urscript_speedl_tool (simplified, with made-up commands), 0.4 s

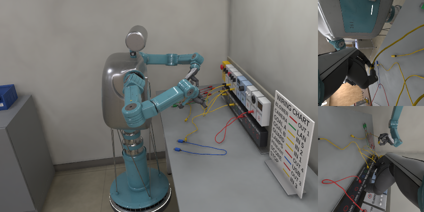R 191 693 1390, 66 74 6, -9 0 100, 11, tips 17 28 107, 17 66 108, 6 43 74. L 161 738 1713, 28 74 -61, 91 0 42, 2, tips 19 -34 106, 18 -58 107, 7 -45 62. Base. Camera 921, -4 44 90, 100 9 0

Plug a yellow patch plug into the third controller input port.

right: speedl(in_tool([0.000, 0.000, 0.000, 0.00, 0.00, 0.00]), a=5)
right: rq_move(224)
right: set_thumb([0.000, 0.000, 0.000])
right: set_index([0.000, 0.000, 0.000])
right: set_middle([0.000, 0.000, 0.000])
left: speedl(in_tool([0.003, 0.097, 0.011, -0.45, 0.00, -0.52]), a=5)
left: rq_move(255)
left: set_thumb([0.000, 0.000, 0.000])
left: set_index([0.000, 0.000, 0.000])
left: set_middle([0.000, 0.000, 0.000])
set_base([0.000, 0.000, 0.000])
